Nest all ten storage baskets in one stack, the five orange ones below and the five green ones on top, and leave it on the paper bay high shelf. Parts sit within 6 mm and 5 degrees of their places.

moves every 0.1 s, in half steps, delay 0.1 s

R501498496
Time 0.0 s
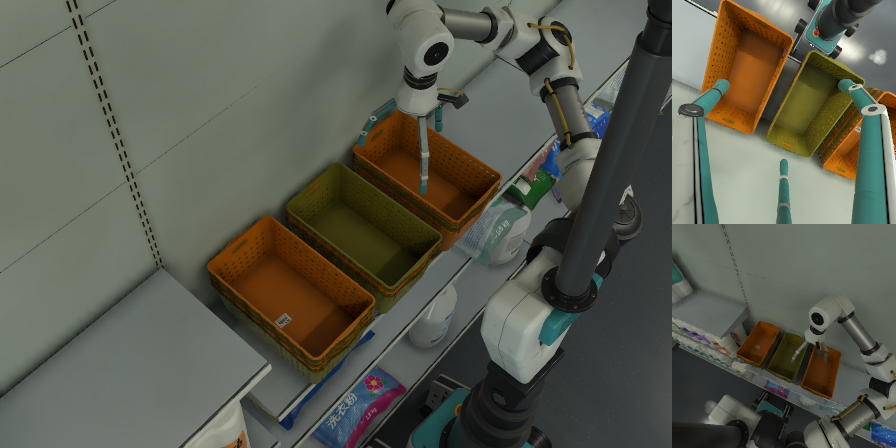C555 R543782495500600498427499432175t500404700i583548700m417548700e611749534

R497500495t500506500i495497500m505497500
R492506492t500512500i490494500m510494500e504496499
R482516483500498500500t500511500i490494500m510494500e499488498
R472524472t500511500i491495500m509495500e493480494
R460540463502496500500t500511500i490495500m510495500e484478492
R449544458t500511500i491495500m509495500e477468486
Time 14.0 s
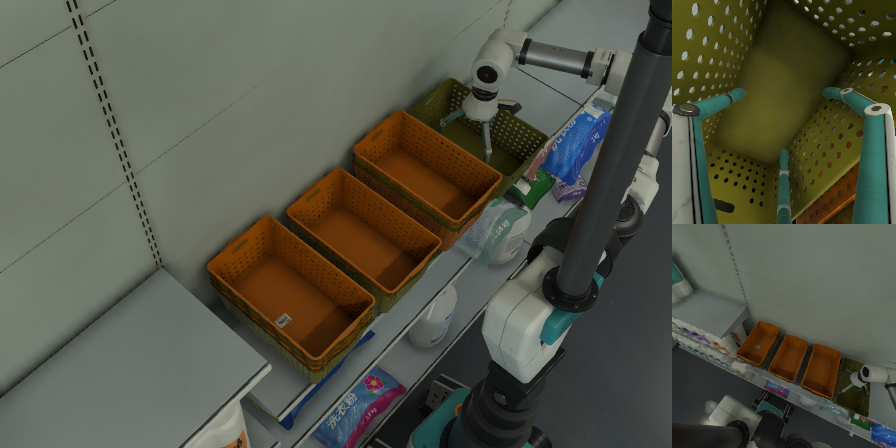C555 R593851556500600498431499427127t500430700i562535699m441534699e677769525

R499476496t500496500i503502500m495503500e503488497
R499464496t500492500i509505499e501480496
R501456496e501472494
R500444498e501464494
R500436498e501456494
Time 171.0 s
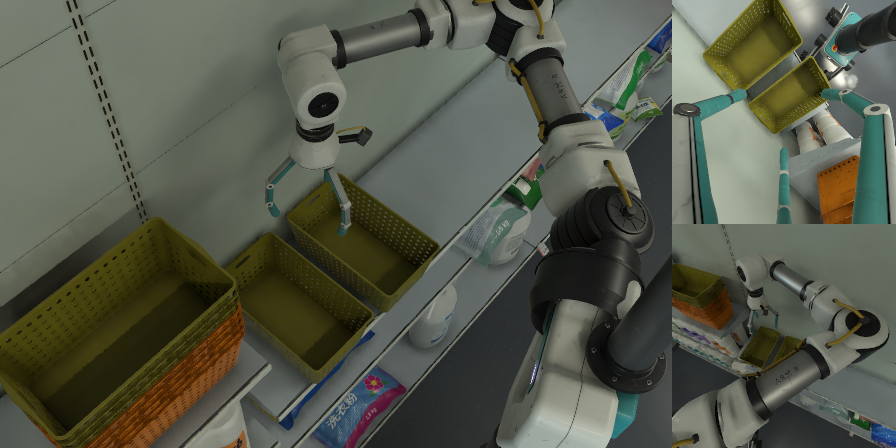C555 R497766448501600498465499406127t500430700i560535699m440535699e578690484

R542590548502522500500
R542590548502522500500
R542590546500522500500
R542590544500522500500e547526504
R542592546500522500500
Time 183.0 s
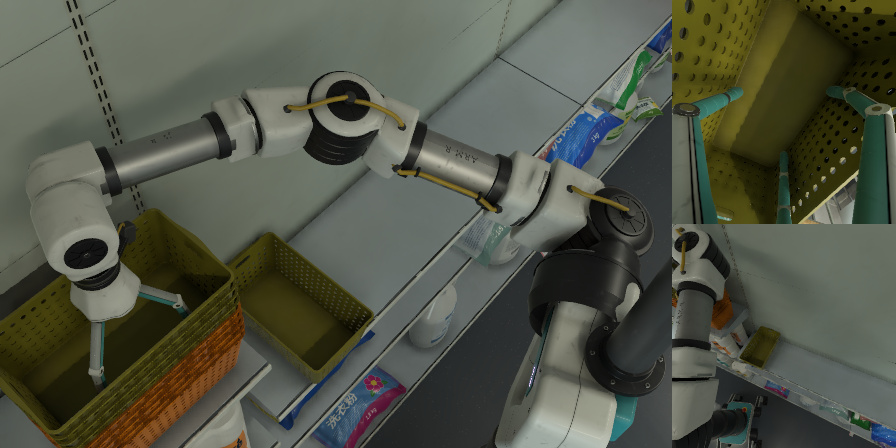C555 R431740367503600501573498432137t500427700i565538700m434538700e505676417

Rt500503500i497498500m503498500
Rt500514501i484491501m516491501
Rt500501500i498499500m502499500
R503500497
Rt500494499
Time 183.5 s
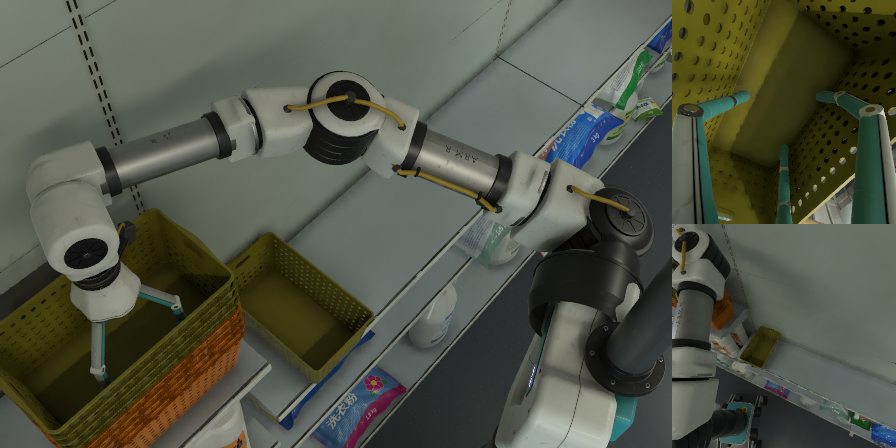C555 R431740367503600500573498432118t500433700i556532700m444533700e505676417

hold
hold
R501488496
R503478497
R503462497
R505448497
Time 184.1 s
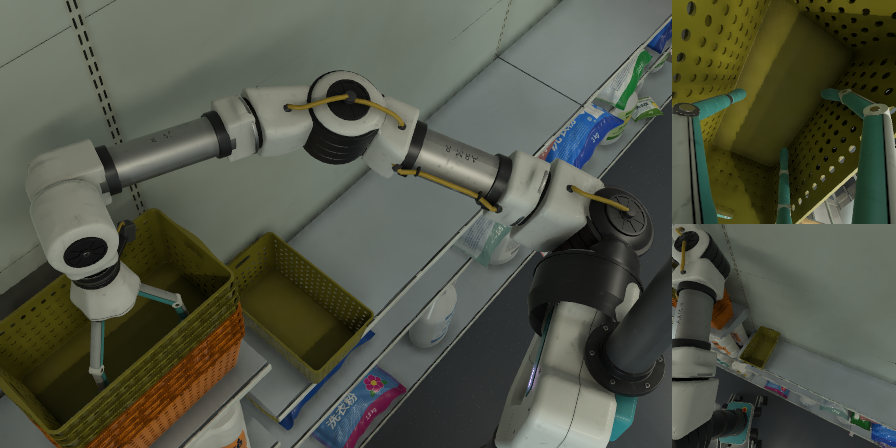C555 R431739368503600500573498432127t500430699i560535700m440535700e506675417

R505426497
R505412497500500502500
R503404497
R505404497500502502500
R510412502502506500500
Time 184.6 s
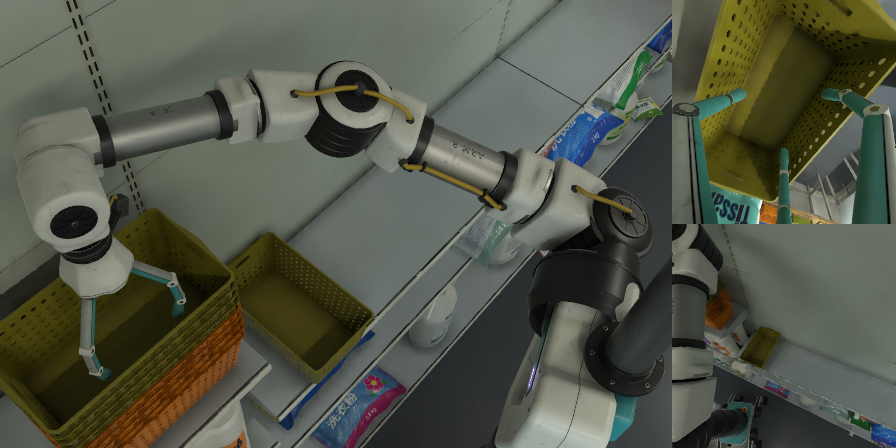C555 R431724368502600500573499432127t500430699i560535700m440535700e507668414

R515424512502510500500
R527446525500516500500
R537466540500524500500
R550484556500530500500
R558492564500534498500
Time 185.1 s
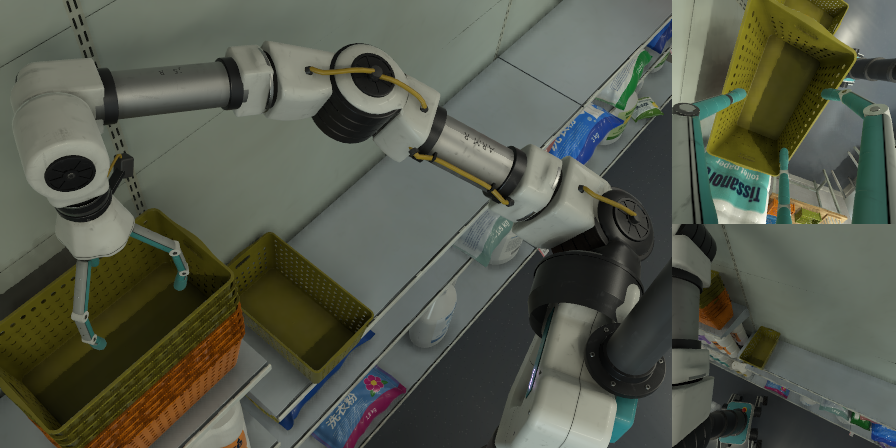C555 R435709372501600500567499425127t500430699i560535700m440535700e511661416

R562498572500538498500
R564500574500540498500
R561500575500542500500
R560500573500542500500
R560500573500540498500
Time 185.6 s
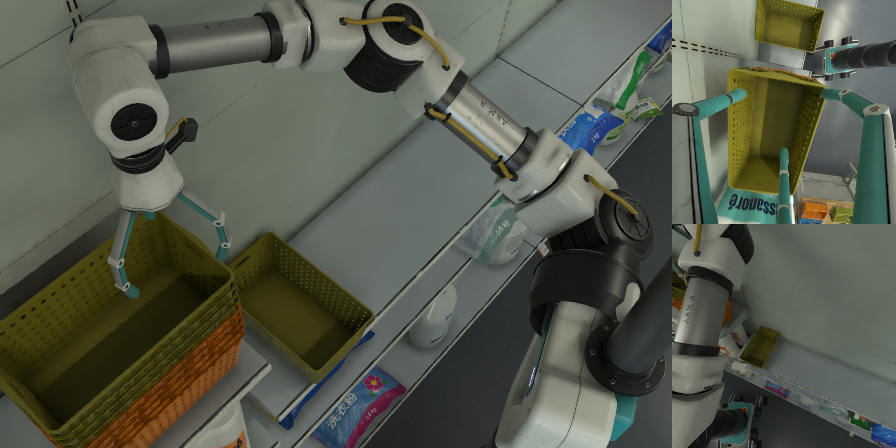C555 R447708389501600500543499410127t500430699i560535700m440535700e521659436

R562502574500540498500
R564502574500540498500
R564500574500542498500e570500567
R566500575500542498500
R564500574500542498500
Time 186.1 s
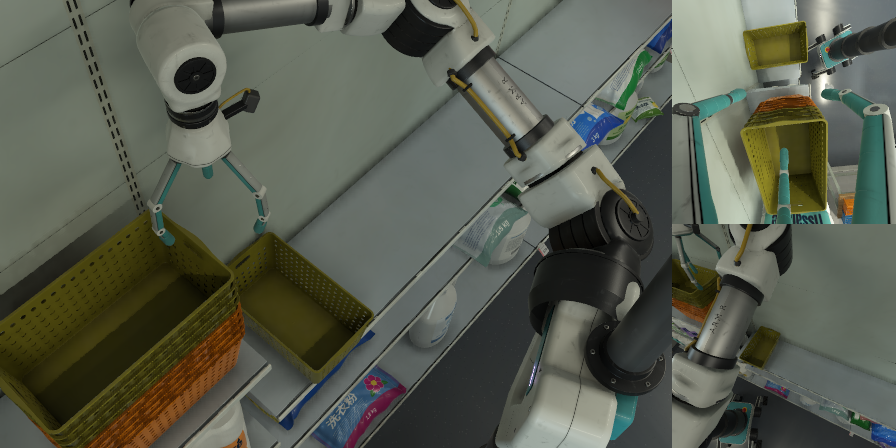C555 R461709406501600499513499401127t500430699i560535700m440535700e535659452

R562508572500540500500
R561520569500540500500
R554544563500540498500
R544566553500538498500
R530588535500530498500
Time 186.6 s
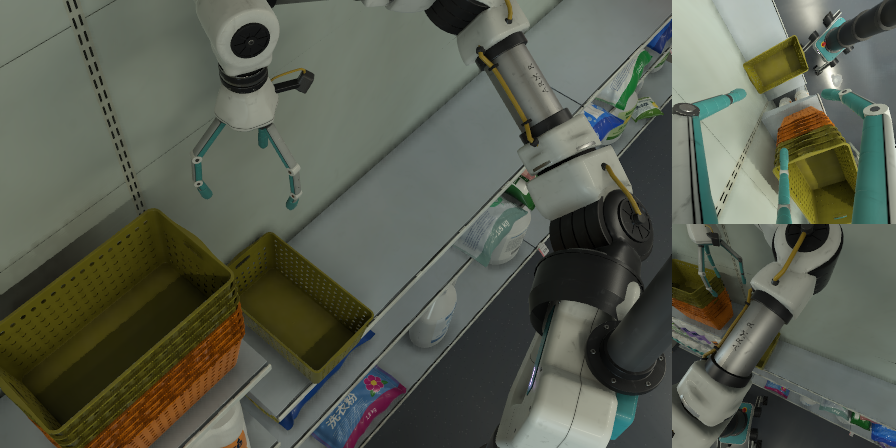C555 R474713423501600499481499402127t500430699i560535700m440535700e550662465

R518602519500524500500
R508608508500518500500
R503612503500516500500e511544521
R503614503500514500500
R503614503500514500500
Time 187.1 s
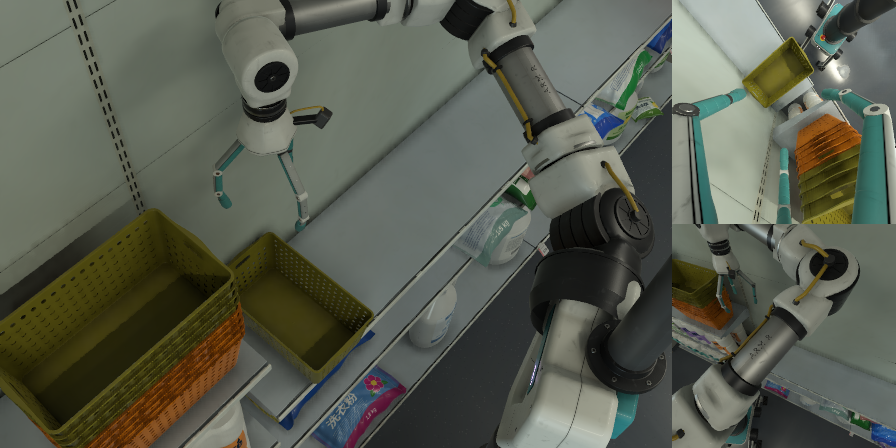C555 R479735429501600499463499407127t500430699i560535700m440535700e555671472

R505614503500516500500
R504614501500516500500
R503612503500514500500
R501612502500514500500
R501614502500514500500e496546509
